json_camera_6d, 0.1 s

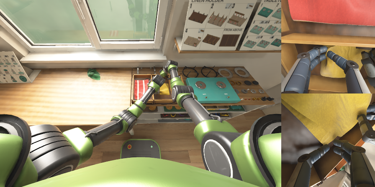R 154 -116 957, -58 67 46, -31 34 -89, 9, tips 0 -5 143, 12 21 147, -12 21 147. L 154 -20 885, 11 57 82, 5 -82 57, 0, tips 0 5 143, 12 -11 148, -12 -11 148. Base. Head 0 58. Camera 1559, 0 -53 -85
{"right": {"position": [0.154, -0.116, 0.957], "rotation": [0.751, 0.660, -0.005, -0.308, 0.344, -0.887], "gripper": 0.009, "thumb": [0.000, -0.005, 0.143], "index": [0.012, 0.021, 0.147], "middle": [-0.012, 0.021, 0.147]}, "left": {"position": [0.154, -0.020, 0.885], "rotation": [-0.993, 0.023, 0.118, 0.048, -0.823, 0.565], "gripper": 0.000, "thumb": [0.000, 0.005, 0.143], "index": [0.012, -0.011, 0.148], "middle": [-0.012, -0.011, 0.148]}, "base": [0.000, 0.000, 0.000], "head": [-0.001, 1.013]}

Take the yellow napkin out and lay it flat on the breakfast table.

{"right": {"position": [0.154, -0.114, 0.958], "rotation": [0.751, 0.660, -0.006, -0.309, 0.343, -0.887], "gripper": 0.013, "thumb": [0.000, -0.009, 0.145], "index": [0.012, 0.021, 0.147], "middle": [-0.012, 0.021, 0.147]}, "left": {"position": [0.157, -0.025, 0.869], "rotation": [-0.993, 0.026, 0.113, 0.039, -0.842, 0.537], "gripper": 0.000, "thumb": [0.000, 0.000, 0.142], "index": [0.012, -0.008, 0.147], "middle": [-0.012, -0.008, 0.147]}, "base": [0.000, 0.000, 0.000], "head": [-0.001, 1.013]}
